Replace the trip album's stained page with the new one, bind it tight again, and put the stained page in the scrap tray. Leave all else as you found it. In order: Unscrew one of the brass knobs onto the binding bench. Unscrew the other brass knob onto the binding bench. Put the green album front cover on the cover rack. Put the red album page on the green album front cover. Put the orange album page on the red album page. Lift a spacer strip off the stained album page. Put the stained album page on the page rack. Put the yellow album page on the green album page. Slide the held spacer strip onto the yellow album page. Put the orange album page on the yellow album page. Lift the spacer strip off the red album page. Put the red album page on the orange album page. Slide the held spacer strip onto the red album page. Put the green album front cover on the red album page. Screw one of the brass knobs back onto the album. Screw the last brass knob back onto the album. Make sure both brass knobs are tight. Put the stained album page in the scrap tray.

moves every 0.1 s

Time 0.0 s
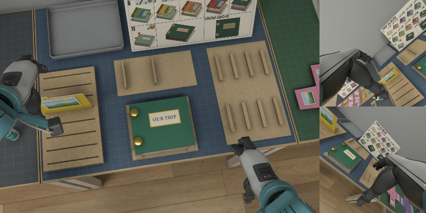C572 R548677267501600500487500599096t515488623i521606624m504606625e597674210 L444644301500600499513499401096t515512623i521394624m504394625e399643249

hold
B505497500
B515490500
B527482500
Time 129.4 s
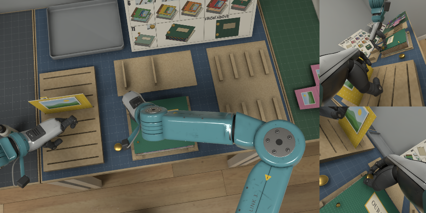C572 R484730318501600500445500584011t523534624i525563625m505556624e563657278 L436724301530594516432533434027t516482607i516423607m506457574e348670235

R498500499500460500500
R499500499500466501500
R499500500500468500500t496533483i496480492m500484492e505517501
R499500501500467500500e505534503
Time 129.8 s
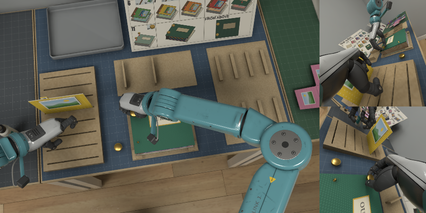C572 R483730318501600501410500544013t517534624i524563625m505560625e565657277 L435724300530594516432533434027t516482607i516423607m506457574e348670235

R500500501500464500500e500540504
R500500501500460500500
R500500501500456500500
R500500501500453500500
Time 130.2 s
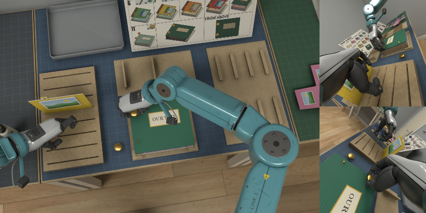C572 R483730318500600501401500489013t515534624i524562625m504560625e561671280 L435724300530594516432533434027t516482607i516423607m506457574e348670235

R500500501500452499500
R500500501500452499500e450504513
R500500500500452499500
R500500500500456499500
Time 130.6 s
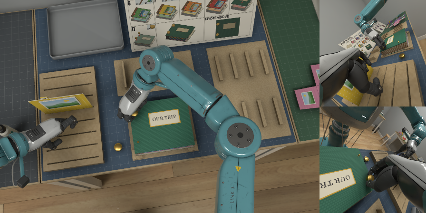C572 R483730318498600501431499428013t515534624i524562625m504560625e542674285 L435723300530594516432532434027t516482607i516423607m506457574e348669235

R500500500500465498500e453496503
R500499500500476498500
R500499500500487498500
hold
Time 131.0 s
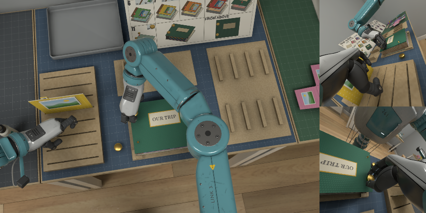C572 R483729319498600500462499407013t514534624i524562625m504561625e528674286 L435724301530594516432532434027t516482607i516423607m506457574e348669235

hold
Rt500529488i497483494m501484493
Rt500513496i499493498m501493498
Rt500499500i500501500m499500500
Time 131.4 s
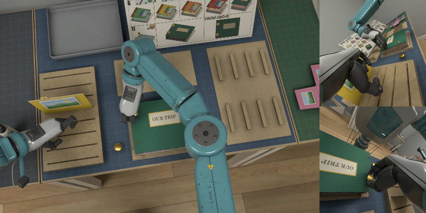C572 R483729318499600500463499407014t514533624i524562625m505561625e527674286 L435724300530594516432533434027t516482607i516423607m506457574e348669235

Rm499501500
Rt500499500i499502500m500502500
Rt500499500i499502500m500502500
Rt500496499i500504499m500504499
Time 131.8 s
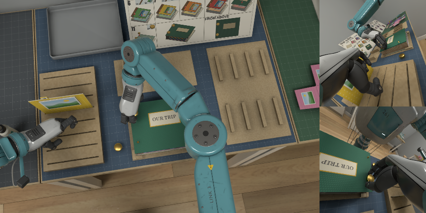C572 R483729318500600500463500407019t514530624i524566625m504564626e527674286 L435724300530594516432533434027t516482607i516423607m506457574e348669235

Rt500489500i500511500m501511499
Ri500511500m502510499
Rt501493500i500505500m502506500
R500500500500501500500t501498500i500499500
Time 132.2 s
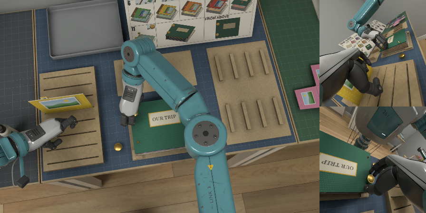C572 R483729318500600500463500407039t515520624i524575625m506574625e527674286 L435724300530594516432533434027t516482607i516423607m506457574e348669235

R500501500500508500500
R500501500500518500500
R501500500500530501500
R501500499500541501500e553497496
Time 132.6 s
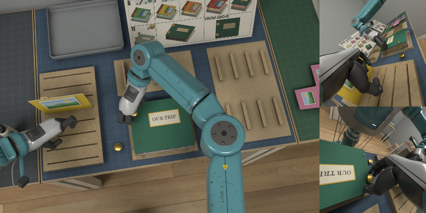C572 R483730319500600500435500424038t515520624i524573625m506573625e537674286 L435724301530594516432533434027t516482607i516423607m506457574e348669235

R501500499500546500500
R500499499500547500500
R500499500501548501500e546489486
R501500500501548501500
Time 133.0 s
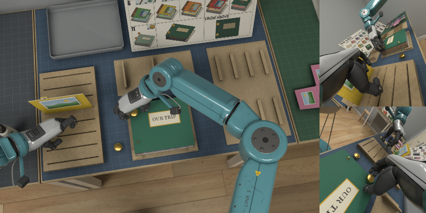C572 R484730318501600501401501484038t515520624i524573625m506573625e558671281 L435723301530594516432533434027t516482607i516423607m506457574e348669235

R501500499500544501500e528478488
R500500499500539501500e515471492
R499500500500536501500
R499499500500534501500
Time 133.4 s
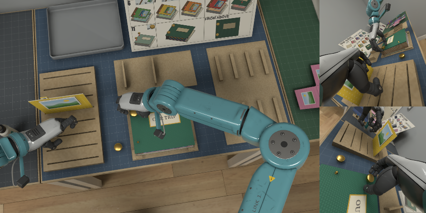C572 R484730318501600501408501540038t515520624i524573625m506573625e565660277 L435724300530594516432533434027t516482607i516423607m506457574e348670235

R500500499500532501500e498482498
R500500499500532501500
R500500500500536500500
R499499500500540500500
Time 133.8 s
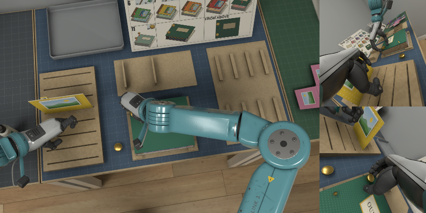C572 R484730317501600500438501579038t515520624i524573625m506573625e564655277 L435723300530594516432533434027t516482607i516423607m506457574e348670235

R499499501501543501500
R499500501501546500500
R499500501500548500500e465502512
R499500500500548500500
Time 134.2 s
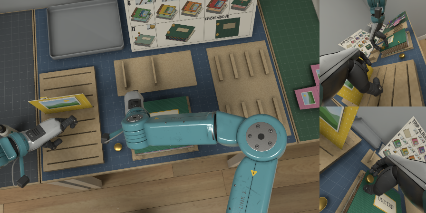C572 R483729318500600500501500600038t515520624i524573625m506573625e554657282 L435723301530594516432533434027t516482607i516423607m506457574e348669235

R500500500500548500500e458503510
R500501500500547499500
R499501500500540499500
R499501499500530499500
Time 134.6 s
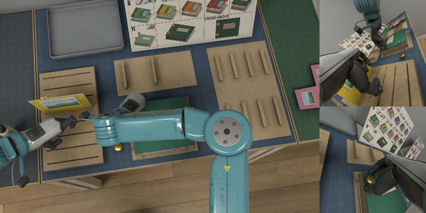C572 R483729318501600501559499581038t515520624i524573625m506573625e538659285 L435724301530594516432533434027t516482607i516423607m506457574e348669235

R500500499500518500500
hold
hold
Rt500501500i500499500m500499500
Rt500504500i500496500m500496500
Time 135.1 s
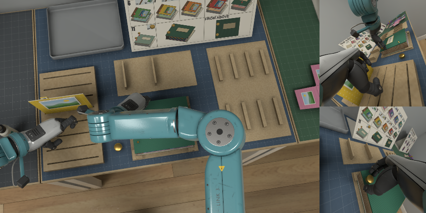C572 R483729317501600500567499574037t515521624i524573625m506573625e535661286 L435724300530594516432533434027t516482607i516423607m506457574e348669235

hold
Rt500504500i500496500m500496500
Rt500503500i500496500m500496500
Rt500503500i500496500m500496500
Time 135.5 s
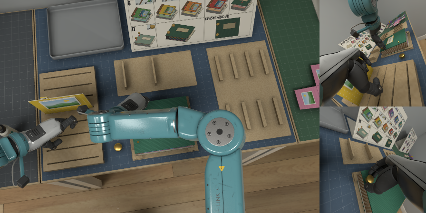C572 R483729317501600500567499574027t515525624i524567625m506568625e534661286 L435724300530594516432533434027t516482607i516423607m506457574e348669235

Rt500503500i500496500m500496500
Rt500503500i500496500m500496500
Rt500503500i500496500m501496500
Rt500499500i500496500m501496500
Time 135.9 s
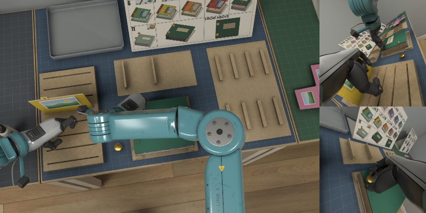C572 R483729317501600500567499574020t515528624i524563625m506563625e534661286 L435724300530594516432533434027t516482607i516423607m506457574e348669235

Ri500498500m500496500
Rt500503500m500499500
Rt501512497i499495498m499496498
Rt502521494i498491497m499492496
Rt502523492i498489496m499490495
hold
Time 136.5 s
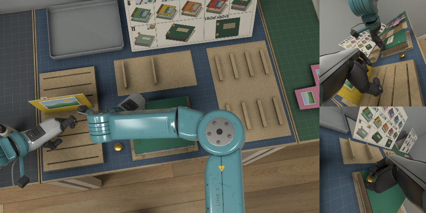C572 R483730317501600500567499575016t515530624i524561625m506561625e534661286 L435724300530594516432533434027t516482607i516423607m506457574e348669235

R500500500500497500500i498488496m500490496
R500500500500488500500e508494499
R500500500500476500500
R500500500499464500500t502516495i499490497m500493497
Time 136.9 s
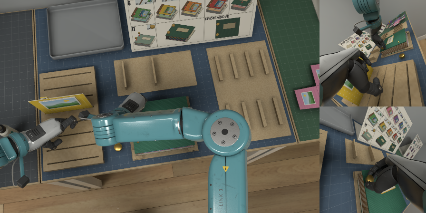C572 R483730317501600501552499585016t515530624i523562625m506560624e538659285 L435724300530594516432533434027t516482607i516423607m506457574e348669235

R500500500499456500500t501514496i499491497m500494497e537493494
R500500500500453500500t501515495
R500500500500453500500t501518495i498489497m500492497e540496489
R500500500500453500500t502520493i498488496
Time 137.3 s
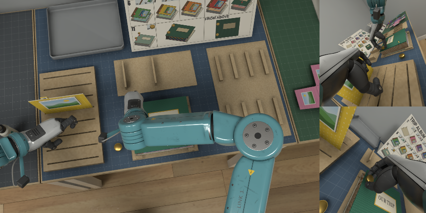C572 R483730318501600501488499599016t515530624i524562625m506560624e554657282 L435723301530594516432533434027t516482607i516423607m506457574e348670235

R500500499499453500500t502521493m499491496e531497487
R501501499499453500500
R501501499499456500500e512489492
R501501500499462501500
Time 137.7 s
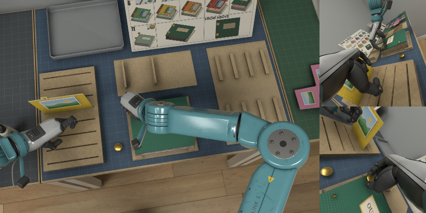C572 R483729318501600501429500570015t516531624i524562626m506560625e564654277 L435724300530594516432532434027t516482607i516423607m506457574e348669235

R500500500500468500500
R500500500500469500500e506523502
R500501500500466500500e506541504
R501501500499463500500t501518494m500492497
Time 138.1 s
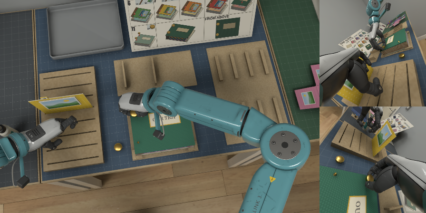C572 R483729318500600501404500529015t516531624i524562625m506560624e566663277 L435724301530594516432533434027t516482607i516423607m506457574e348670235

R501500500500459499500t501520493i498487495
R500500500500455500500
R500500500500453500500m500491496
R501501500500452500500
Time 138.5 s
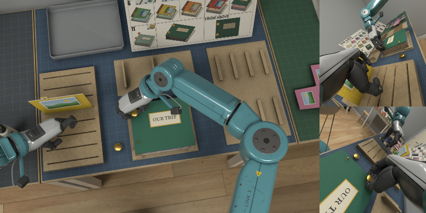C572 R483729318499600501406499467015t515531624i525562625m506560625e556673282 L435724301530594516432533434027t516482607i516423607m506457574e348670235

R501501500500452499500e449504512
R501500500500452499500
R501500500500458499500e448496505
R501500501500468499500t502516495i497489496m500493497
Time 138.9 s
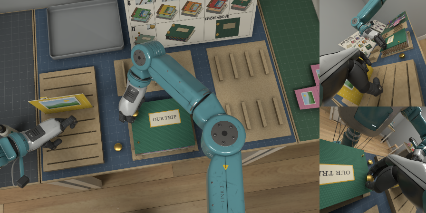C572 R483729318499600499447499415015t515531624i525562625m506560625e535674286 L435724301530594516432533434027t516482607i516423607m506457574e348670235

R501500501501481499500t502513496i498490497m500494498
R501500501501492499500t502514496
Rt502517495i498488496m499492497
Rt502519494i497487496m499491496
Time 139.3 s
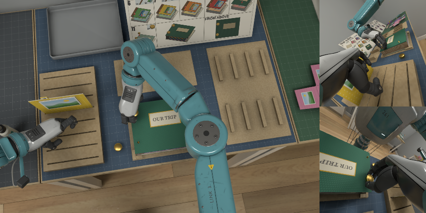C572 R483729318499600500463499407015t515531624i524562625m506560625e528674286 L435724300530594516432533434027t516482607i516423607m506457574e348670235

Rt502520493i497487495
Rt502514496i498490497m500493497
Rt501504499i500497499m500498499
Rt500499500i501501500m500501500
Rt500499500i501501500m500502500
Rt500498500i500502500m500502500
Rt500498500i500502500m500502500
Rt500494500i499506500m500507500
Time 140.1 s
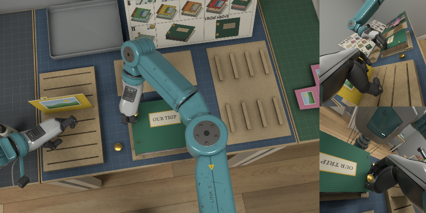C572 R483729318500600500463500407022t515528624i525566626m506564625e528674286 L435724300530594516432533434027t516482607i516423607m506457574e348670235

Rt500492500i499508500m501511500
hold
Rm500504500
hold
Rm500499500
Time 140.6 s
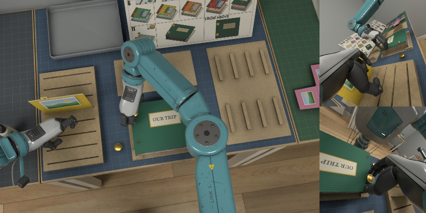C572 R483729318500600500463500407037t514521624i524573626m506574625e528674286 L435724300530594516432533434027t516482607i516423607m506457574e348670235

R500500500500502500500
R500500500500510500500
R501501500500521500500
R501500500500534501500e544498498
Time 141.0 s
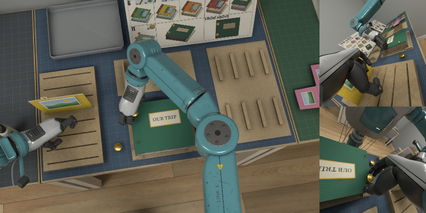C572 R483730318500600500444500417037t514521624i524573626m506573625e534674286 L435724300530594516432533434027t516482607i516423607m506457574e348670235

R501500499500543501500
R501500499500547501500
R500500500500548501500e549492488
R500499500500548501500
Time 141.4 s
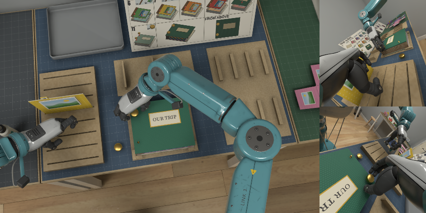C572 R484730318501600501404501472037t515521624i524573626m506573625e555672282 L435724301530594516432533434027t516482607i516423607m506457574e348670235

R500499500500547501500
R500500500500543501500e523476489
R499500500500538501500
R499499499500535500500e502465495
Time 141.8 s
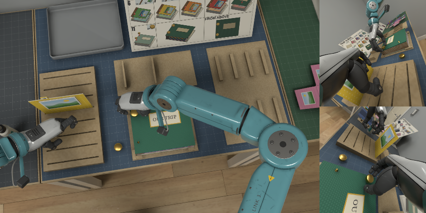C572 R483730318501600501405500532037t515521624i524573626m506573625e565662278 L435724300530594516432533434027t516482607i516423607m506457574e348669235

R500500499500533500500
R500500499500531501500e498484498
R500499499500532501500
R500500500500536500500
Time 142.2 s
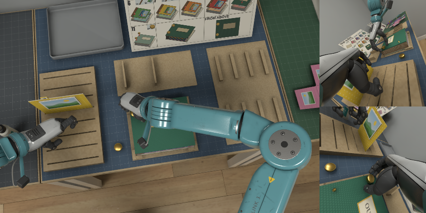C572 R484730317501600500430500571037t515521624i524573626m506573625e564654277 L436724300530594516432533434027t516482607i516423607m506457574e348670235

R498499501500540500500
R498499501501544500500
R499499501501546500500
R500500500501547500500e465502512
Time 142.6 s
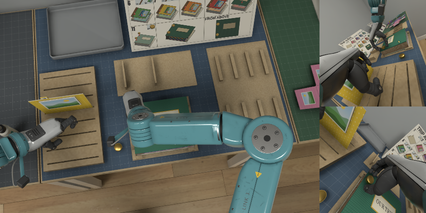C572 R483729318501600500486500599037t515521624i524573626m506573625e556656281 L435724300530594516432532434027t516482607i516423607m506457574e348670235

R500501500500548500500
R500500500500548500500e458504509
R500501499500546500500
R499501499500538499500
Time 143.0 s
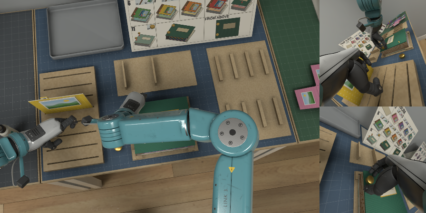C572 R483729317500600501551499586037t515521624i524573626m506573625e541658285 L435723300530594516432533434027t516482607i516423607m506457574e348669235

R500502499499528499500
R500500500500515500500e487501501
R500500500500505500500
hold
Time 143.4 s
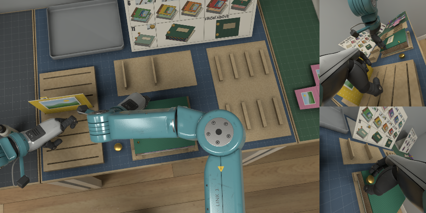C572 R483729317501600500567499574037t515521624i524573626m506573625e534660285 L435724300530594516432533434027t516482607i516423607m506457574e348669235

hold
Rt501502501i500496500m500497500
Rt501504501i500494500m500495500
Rt500504500i500494500m500495500
Rt500506500i500494500m500495500
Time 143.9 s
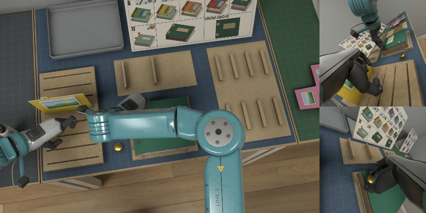C572 R483730317501600500567500575029t515524625i524567626m506568625e534660285 L435724300530594516432533434027t516482607i516423607m506457574e348669235

Rt500505500i500494500m500495500
Rt500505500i500494500m500495500
Rt500505500i500494500m500495500
Rt500505500i500494500m500499500
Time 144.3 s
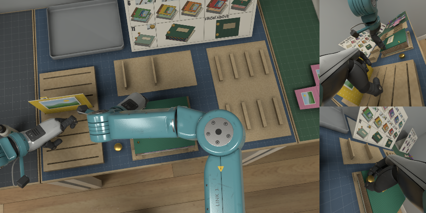C572 R483729318501600500567499575018t515529625i524561626m506564626e534660285 L435724301530594516432533434027t516482607i516423607m506457574e348669235

Rt500504499i500497499m500498499
Rt501513496i499493497m500494497
Rt502521492i498490495m499489495
Rt502523491i498489495m499489495
Rt502523492i498488496m499488496
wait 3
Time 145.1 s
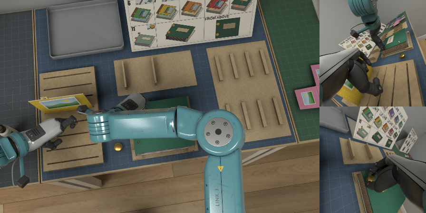C572 R483730317501600500567499575015t516531624i525559625m506562625e534660285 L435724301530594516432533434027t516482607i516423607m506457574e348669235

R500500500500491500500
R500500500500479500500
R501500500500467500500
R501500500500458500500e536491494
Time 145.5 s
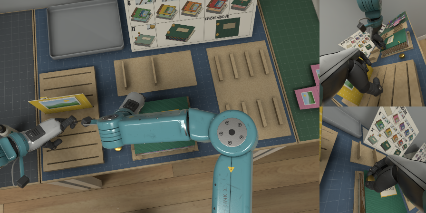C572 R483730317501600500536499593015t516531624i525559625m506562625e540658285 L435724300530594516432533434027t516482607i516423607m506457574e348669235

R501500500500454500500
R501500500500453500500
R502500500499452500500e540498488
R502500500499452500500
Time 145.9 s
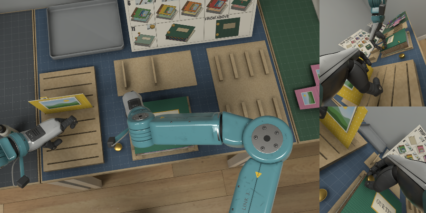C572 R483730317501600500468500595014t517531624i525559625m506562625e557656281 L435724300530594516432533434027t516482607i516423607m506457574e348670235

R502500500499453500500e526495488
R502501500499455500500e515489491
R502501500500461501500
R502501502500467501500t499522492m500489495
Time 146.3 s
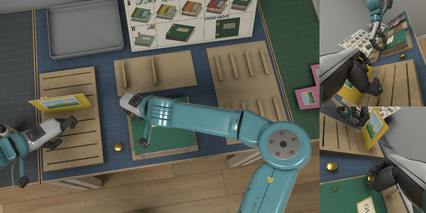C572 R483730317501600501423500563014t517532624i525560626m506562625e564653277 L435724300530594516432532434027t516482607i516423607m506457574e348670235

R501500502500470500500
R501500502500468500500e506533503
R501501502499465500500e503545504
R502501502499462500500
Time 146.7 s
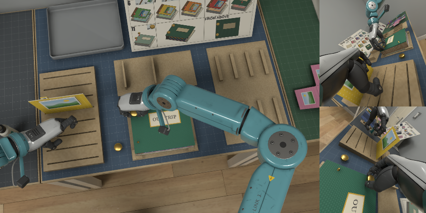C572 R483729318501600501401500514014t517532624i525560626m506562625e565665278 L435723301530594516432533434027t516482607i516423607m506457574e348670235

R501501501500457500500
R501501502499454500500
R501501502499452500500
R500501502499452500500e451506513
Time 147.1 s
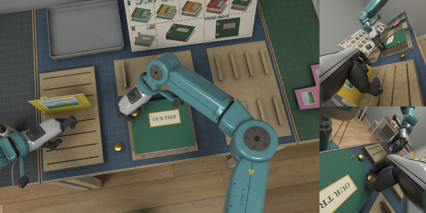C572 R483730318499600501414500449014t517532624i525560626m506562625e554674283 L435724300530594516432533434027t516482607i516423607m506457574e348669235

R500501502500452500500
R500501502500455500500
R499500501500464499500e452497503
R499500501500475499500t498521492i497487495
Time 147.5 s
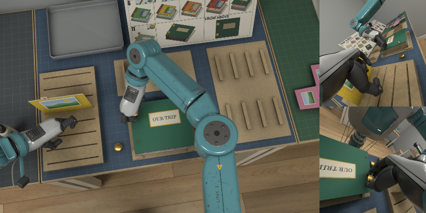C572 R483729318499600500456500410014t517532624i525560626m506562625e533674286 L435723300530594516432533434027t516482607i516423607m506457574e348670235

R499500501500487499500
hold
hold
Rt499519493i497489496m500489495
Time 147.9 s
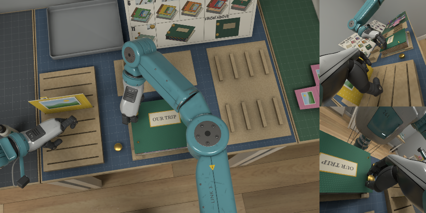C572 R483729318500600500463500407014t516532624i525560625m507563625e528674286 L435724300530594516432533434027t516482607i516423607m506457574e348669235

Rt499509497i498495498m500495498
Rt500499500i500501500m499500500
Rm500501500
Rt500498500i500501500m500501500
Rt500498500i500501500m500502500
Rt500496500i500503500m500503500
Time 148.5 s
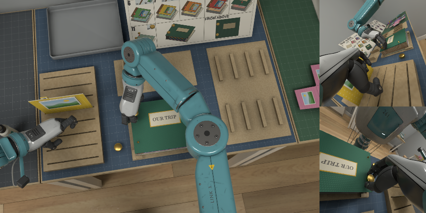C572 R483729318500600500463500407021t516529624i525563626m506566626e528674286 L435724300530594516432533434027t516482607i516423607m506457574e348669235

Rt499491500i500511499m500509499
Ri500513499m500507500
Ri499508500
Rt500498500i499502500m500501500
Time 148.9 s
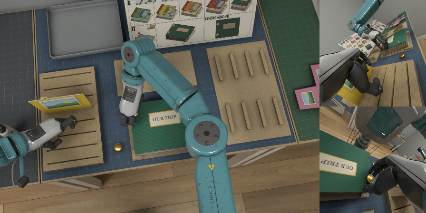C572 R483729318500600500463500407038t515520624i524574625m506573625e528674286 L435724300530594516432533434027t516482607i516423607m506457574e348669235

hold
hold
R500500500500507500500
R500500500500517500500
R501500500500529500500e538498499
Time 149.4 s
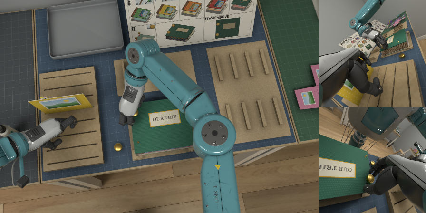C572 R483730318500600501448500415038t515520624i524574625m506573625e532674286 L435724300530594516432533434027t516482607i516423607m506457574e348669235

R501500500500540501500
R501500499500546501500e555495492
R500499499500547501500
R500499499500547501500
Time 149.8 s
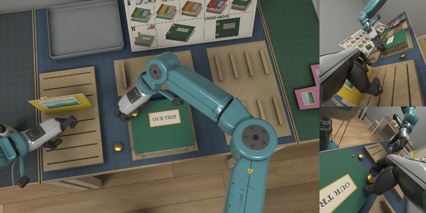C572 R483730318501600501406501465038t515520624i524574625m506573625e553672283 L435723300530594516432533434027t516482607i516423607m506457574e348669235

R500500499500548501500e538484486
R500500500500545501500
R500499499500539501500e516471492
R500500499500535501500
